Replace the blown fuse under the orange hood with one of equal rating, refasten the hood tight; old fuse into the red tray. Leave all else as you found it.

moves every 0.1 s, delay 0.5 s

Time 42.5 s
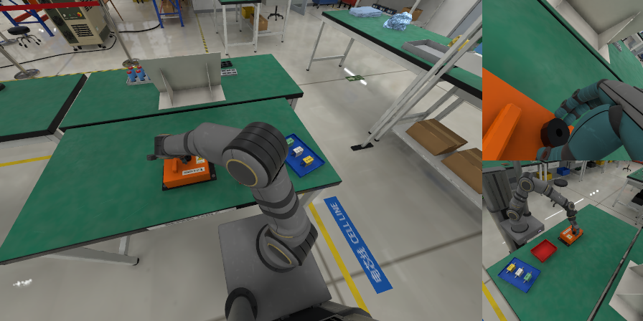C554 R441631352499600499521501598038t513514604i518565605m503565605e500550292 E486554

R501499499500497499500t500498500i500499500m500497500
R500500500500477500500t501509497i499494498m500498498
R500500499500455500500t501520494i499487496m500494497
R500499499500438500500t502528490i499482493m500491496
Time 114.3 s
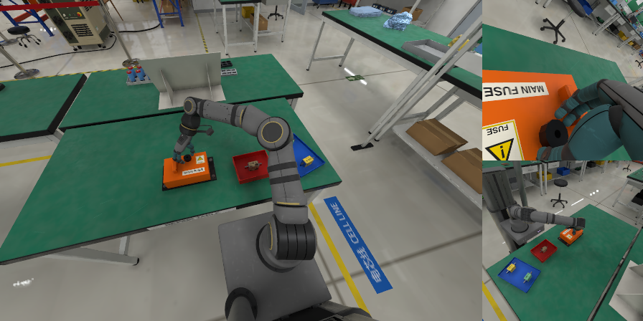C554 R442631351499600501439500421031t513517604i518560605m503561605e520577329 E486554

R499499499500568501500t503519495i499488497m500494499
R498500499500569501500t503521494i499486496
R499500499500567500500t503523492i499485495m501493498
R499500500500560500500t504526491i499484495m501493498
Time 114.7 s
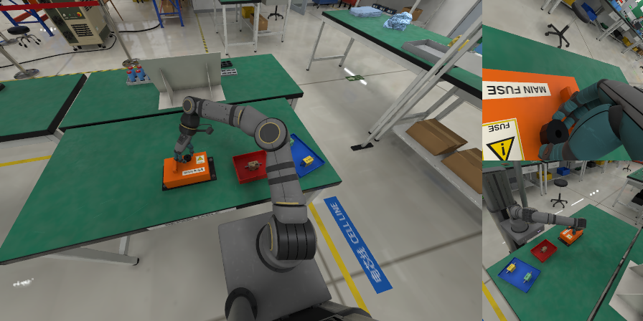C554 R442631351500600500427500432026t512519604i518558605m503559605e526573328 E486554

R500500501500552501500
R500499501501546501500m500492498
R500499501501545500500t506525491
R500499501500545500500
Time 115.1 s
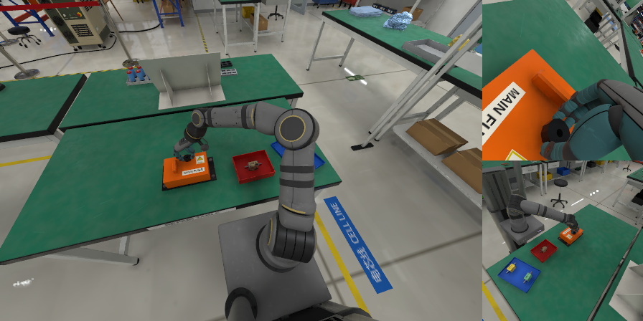C554 R441631351501600500400501506024t511520604i518557605m503558605e528554312 E486554

R500499501500547500500
R500499502501553500500e472506488
R501499502501561499500
R501499502502567498500
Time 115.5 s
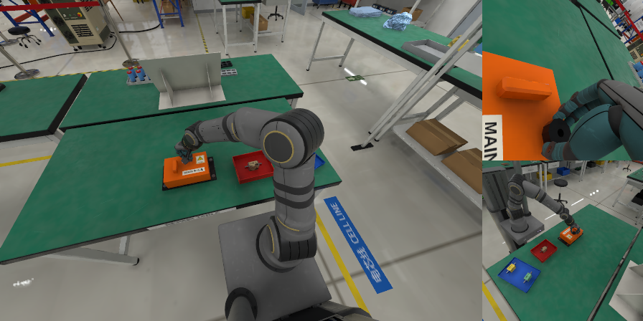C554 R441631351500600500419500558024t511521604i518557605m503558605e518546298 E486554

R501499502501570498500
R501500501501570498500
R502500501501567499500t502520494i500486496m501494498
R502500500501547499500t500508498i500495499m500498499
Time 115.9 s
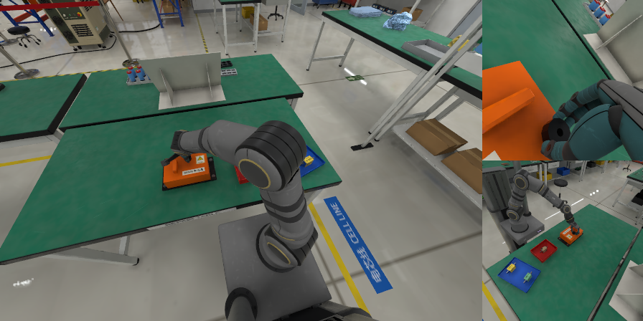C554 R441631351499600499471501596024t513522604i517558605m503559605e506546288 E486554

R502500500500524500500t499500500i500501500m500501500
R501499500500506500500t500499500i499502500m500501500
R501499500500496500500t500499500i499502500m500502500
R500499500500477500500t500499500i500502500m500503500
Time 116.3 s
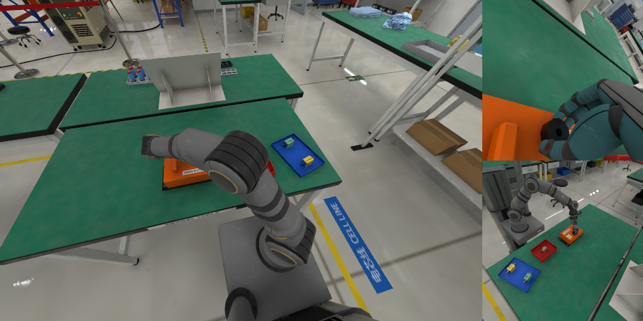C554 R441631352500600500551500586024t514521604i517557605m503558605e491556292 E486554

R500500500500455500500t500495500i500505500m500505500
R500500499500438500500t499493500i500506500m500505500
R501499499500432500500t499495500i500504500m500503500
R500499498500430500500t499498500
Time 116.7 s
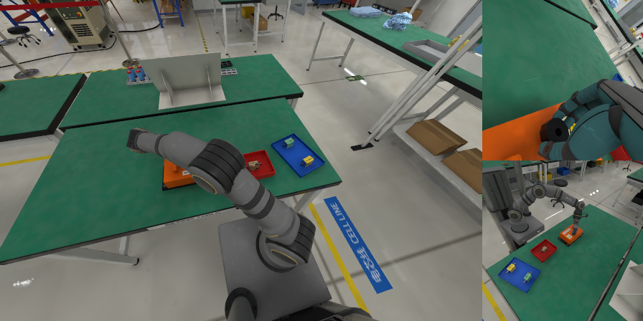C554 R441631352500600500575500566027t514519604i518559605m503559605e487560293 E486554

R501499498499431500500
R501499498499437501500
R501499499500445501500
R501499501500451501500
